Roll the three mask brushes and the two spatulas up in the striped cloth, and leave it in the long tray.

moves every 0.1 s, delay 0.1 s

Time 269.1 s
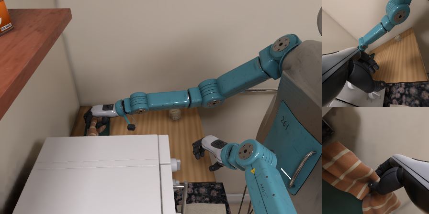C536 R436669447444583507417445494001t515539623i521554624m504555624e553640460 L538648383485596522554527420035t515479624i521428625m504429625e560607280

R495499500499498507500 L497483497
R496498500499498506500 L498486498500502500500
R497499500499498504500 L499490498
R497499501499499503500 L499493499500501500500
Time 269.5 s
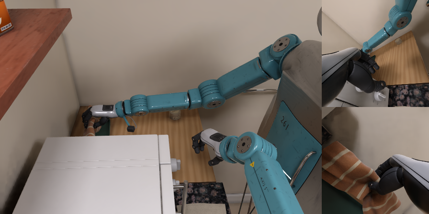C536 R433669447437578504422438492001t515539623i521554624m504555624e553640459 L536642382486596522551526418035t515479624i521428625m504429625e560600279

R499500500 L500496500
hold
hold
hold
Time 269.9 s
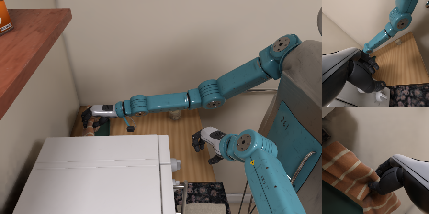C536 R433669447436576503424436492001t515539623i521554624m504555624e553640458 L536640382486596522551526418035t515479624i521428625m504429625e560598278

hold
hold
R500499500 L500501500
Re500503504 L500503499e501508499
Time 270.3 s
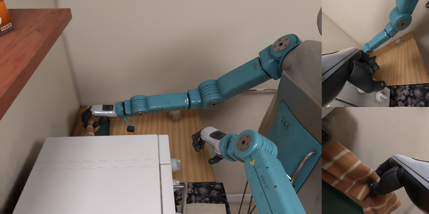C536 R433669447436576503424436492001t515539623i521554624m504555624e553640458 L536640382486596522551526418035t515479624i521428625m504429625e560598278

Re500506506 L500506499e501516499
Re500510506 L500509500e500521500
R500499500e500511507 L499511500e500523500
R500499500e499513508 L500514500e500526500
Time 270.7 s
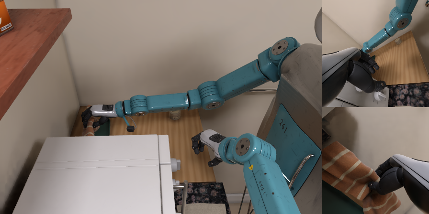C536 R433668447436576503424436492001t515539623i521554624m504555624e553643460 L536643382486596522551526418035t515479624i521428625m504429625e560604278

Re499515509 L500516500e499527500
Re498517509 L500518500e499529501
Re498517509 L500520500e499531501
Re497517509 L500520500e499532501
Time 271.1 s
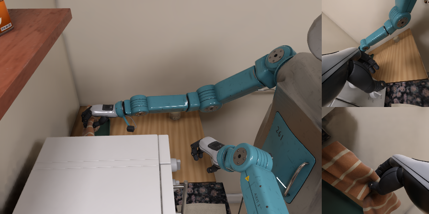C536 R433668447436576503424436492001t515539623i521554624m504555624e553649463 L536651382486596522551526418035t515479624i521428625m504429625e560615278

R500498500e497517509 L500521500e498532501
Re496518508 L500522500e498532501
Re496517508 L500522500e498533502
R500500500e495517508 L500522500e498533502
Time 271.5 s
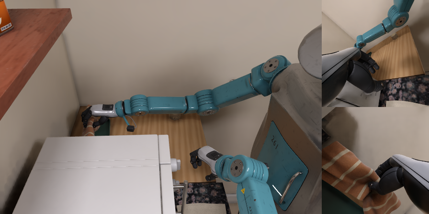C536 R433668447436576503424436492001t515539623i521554624m504555624e551656467 L536660382486597522551526418035t515479624i521428625m504429625e559629279

Re495517507 L500522500e497532502
Re494517507 L500521500e497531502
Re494516506 L500519500e496530502
Re494516506 L500518500e496529502
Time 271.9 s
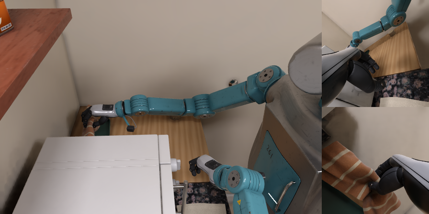C536 R433668447436576503424436492001t515539623i521554624m504555624e549664470 L536669382486596522551526418035t515479624i521428625m504429625e558643279

Re494513505 L500516500e497526502
R500500500e495511504 L500513500e498523503
Re496509502 L501511501e499519503
R500501500e497507502 L501509500e499516503
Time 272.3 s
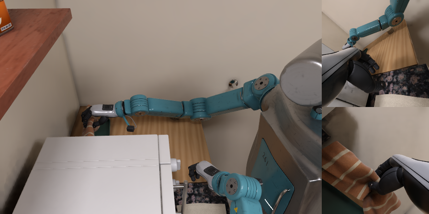C536 R433668447436577503424436492001t515539623i521554624m504555624e547669472 L536675382486596522551526418035t515479624i521428625m504429625e557654280

Re498504502 L500506500e500514502
Le501511502
hold
hold
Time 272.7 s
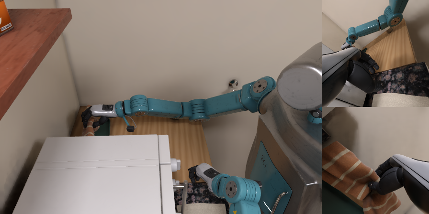C536 R433668447436576503424436492001t515539623i521554624m504555624e546672473 L536677382486596522551526418035t515479624i521428625m504429625e557660282

hold
hold
R498501500 L500501500
R496501500500500501500
R494501499500500502500
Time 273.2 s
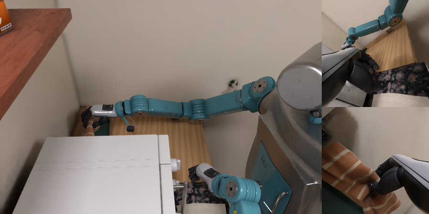C536 R432668447436576503424436492001t515539623i521554624m504555624e546672473 L536677382486596522551526418035t515479624i521428625m504429625e557660282

R492502499500500503500
R488501500500500504500
R486502500500500504500
R485502499499500504500
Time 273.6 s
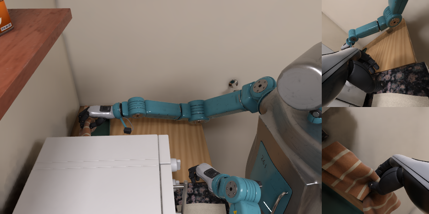C536 R429669446433574503426433492001t515539623i521554624m504555624e544672470 L536677382486596522551526418035t515479624i521428625m504429625e557660282

R486502499499500505500
R486501499500500505500
R486501500500500504500
R486501500500500504500
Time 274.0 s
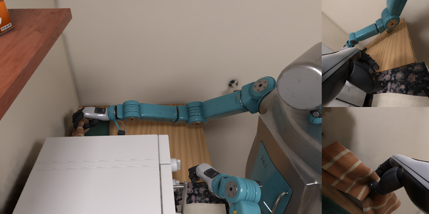C536 R422670446428569503431428492000t515539623i521554624m504555624e542671466 L536677382486596522551526418035t515479624i521428625m504429625e557660282

R487503500500500505500
R490507500499500504500
R493511500499500502500
R496513500500500501500
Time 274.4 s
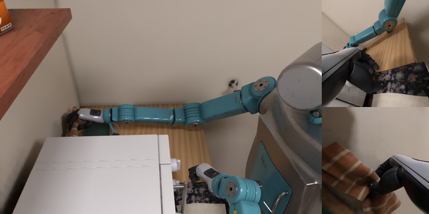C536 R417671446424565502435424493000t515539623i521554624m504555624e539669461 L536677382486596522551526418035t515479624i521428625m504429625e557660282

R498514501
R500515500
R500515499
R500514499
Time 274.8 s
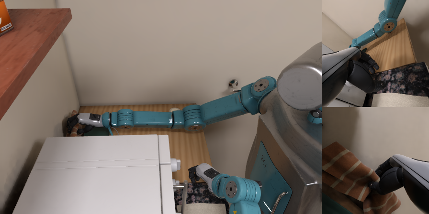C536 R416677446423564502436424493000t515539623i521554624m504555624e539671459 L536677382486596522551526418035t515479624i521428625m504429625e557660282

R500512500
R500509501
R501508501
R500505500
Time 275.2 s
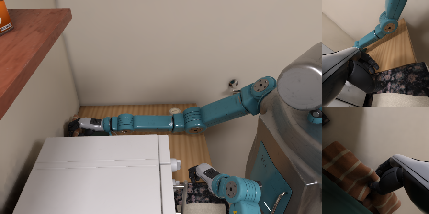C536 R416682446424564502436424492000t515539623i521554624m504555624e539672457 L536677382486596522551526418035t515479624i521428625m504429625e557660282

R500503499
R500501499
R500501500
hold
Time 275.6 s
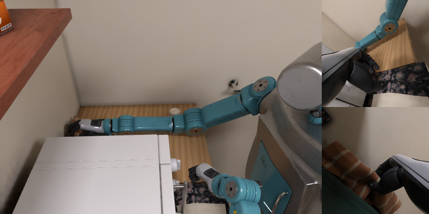C536 R416684446423564502436424493000t515539623i521554624m504555624e539672456 L536677382486596522551526418035t515479624i521428625m504429625e557660282

hold
hold
hold
hold
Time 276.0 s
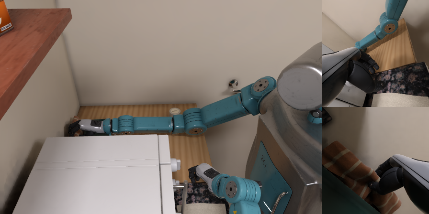C536 R416684446423564502436424493000t515539623i521554624m504555624e539672456 L536677382486596522551526418035t515479624i521428625m504429625e557660282

hold
R502500500
R504500500
R506501501
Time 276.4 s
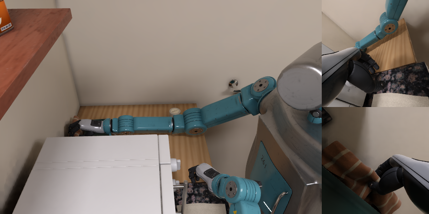C536 R416684446423564502436424492000t515539623i521554624m504555624e539672456 L536677382486596522551526418035t515479624i521428625m504429625e557660282

R507500501
R509500500500500499500
R510501500
R510501501500499499500
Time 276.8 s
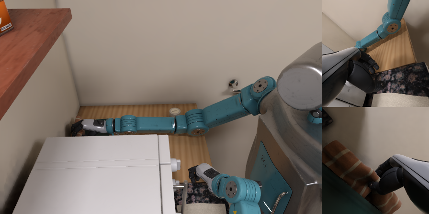C536 R419684446424565502435424493000t515539623i521554624m504555624e542675458 L536677382486596522551526418035t515479624i521428625m504429625e557660282

R511501500500499499500
R511501500500500499500
R511501500500500498500
R510500500500500496500
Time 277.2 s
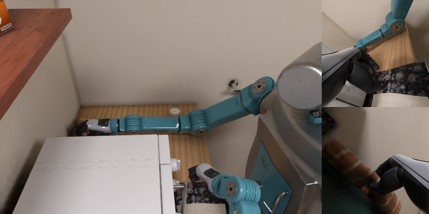C536 R423684446425566502434425492000t515539623i521554624m504555624e546678461 L536677382486596522551526418035t515479624i521428625m504429625e557660282

R510501500500500493500
R510501500500499491500
R510501499501499491500
R509502500501499491500
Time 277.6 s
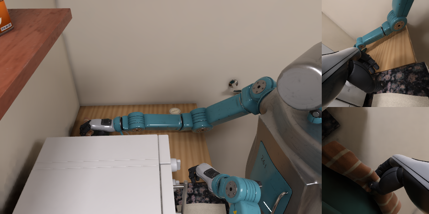C536 R428685446431572501428431492000t515539623i521554624m504555624e548678466 L536677382486596522551526418035t515479624i521428625m504429625e557660282

R508503500500499491500
R506503501500500491500
R505503500500500491500
R504502501500499491500
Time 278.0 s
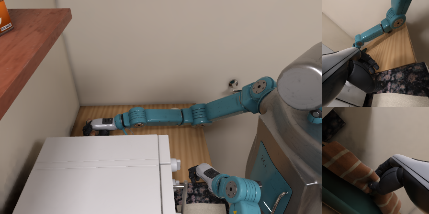C536 R432687446441581502420441491000t515539623i521554624m504555624e548675470 L536677382486596522551526418035t515479624i521428625m504429625e557660282

R503501501501499491500e494487507
R503501501500500491500
R503501500500500491500
R503502500500499490500
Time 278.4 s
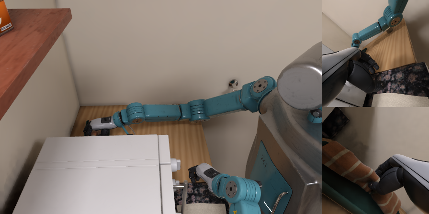C536 R434688447452588502413452490000t515539623i521554624m504555624e545671472 L536677382486596522551526418035t515479624i521428625m504429625e557660282

R503502500500499491500
R503502500500499492500
R503502499500500493500
R501501499500500495500
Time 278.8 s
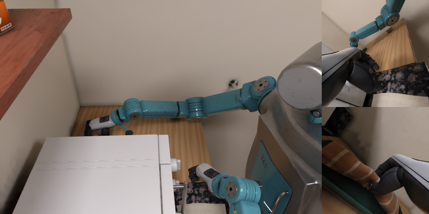C536 R436689447464593501407464489000t515539623i521554624m504555624e543668472 L536677382486596522551526418035t515479624i521428625m504429625e557660282

R500501500500500497500
R500501500500500498500
hold
R500501500
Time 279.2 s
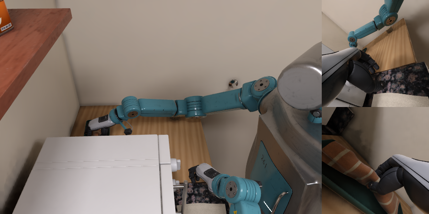C536 R436689446469595501406469489000t515539623i521554624m504555624e541666471 L536677382486596522551526418035t515479624i521428625m504429625e557660282

hold
hold
hold
hold
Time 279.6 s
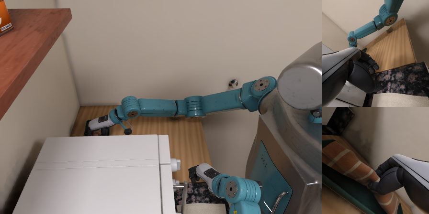C536 R436689446469595501405469489000t515539623i521554624m504555624e541666471 L536677382486596522551526418035t515479624i521428625m504429625e557660282

hold
hold
hold
hold
hold
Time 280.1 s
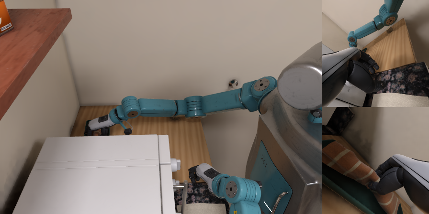C536 R436689446469595501406469489000t515539623i521554624m504555624e541666471 L536677382486596522551526418035t515479624i521428625m504429625e557660282

hold
hold
hold
hold
hold
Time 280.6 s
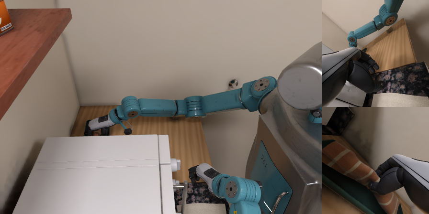C536 R436689446469595501406469489000t515539623i521554624m504555624e541666471 L536677382486596522551526418035t515479624i521428625m504429625e557660282

hold
hold
hold
hold
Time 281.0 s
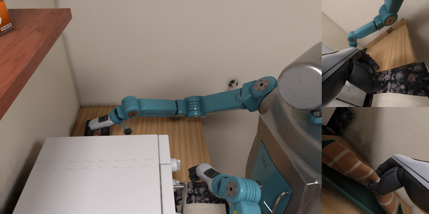C536 R436689446469595501406469489000t515539623i521554624m504555624e541666471 L536677382486596522551526418035t515479624i521428625m504429625e557660282

hold
hold
hold
hold
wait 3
